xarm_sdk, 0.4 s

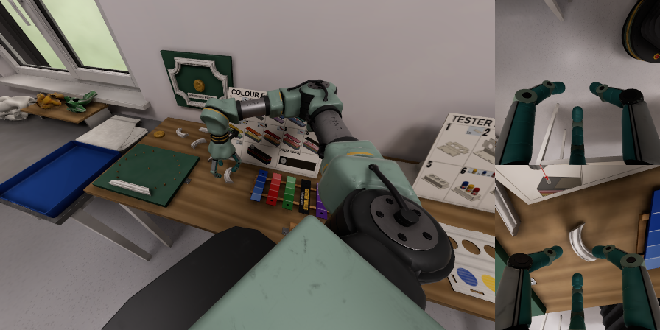R 478 -253 52, 0 0 -100, -99 16 0, 53, tips 0 -35 147, 30 17 146, -30 17 146. L 524 482 72, 0 0 -100, -54 -84 0, 45, tips 0 30 147, 26 -15 146, -26 -15 146. Base. Head -39 47. Camera 88 -49 541, 52 -43 -73, -63 -78 0
right.set_servo_cartesian([478.0, -252.7, 51.9, -179.9, 0.2, -99.4])
right.set_gripper_position(316)
right.move_thumb(0.0, -34.5, 146.6)
right.move_index(29.8, 17.1, 146.4)
right.move_middle(-29.8, 17.1, 146.4)
left.set_servo_cartesian([523.8, 482.1, 71.5, 180.0, -0.1, -32.4])
left.set_gripper_position(266)
left.move_thumb(0.0, 30.0, 146.6)
left.move_index(26.4, -15.0, 146.4)
left.move_middle(-26.4, -15.0, 146.4)
base.move(0.0, 0.0, 0.0)
head.move(-39.2, 47.0)

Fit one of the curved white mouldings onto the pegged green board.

right.set_servo_cartesian([481.0, -255.3, 20.5, -180.0, 0.2, -98.9])
right.set_gripper_position(284)
right.move_thumb(0.0, -31.5, 146.1)
right.move_index(26.8, 15.6, 145.9)
right.move_middle(-26.8, 15.6, 145.9)
left.set_servo_cartesian([523.6, 482.2, 71.6, 180.0, -0.1, -32.4])
left.set_gripper_position(269)
left.move_thumb(0.0, 30.6, 146.3)
left.move_index(26.4, -14.9, 146.4)
left.move_middle(-26.7, -15.1, 146.4)
base.move(0.1, -0.1, 0.0)
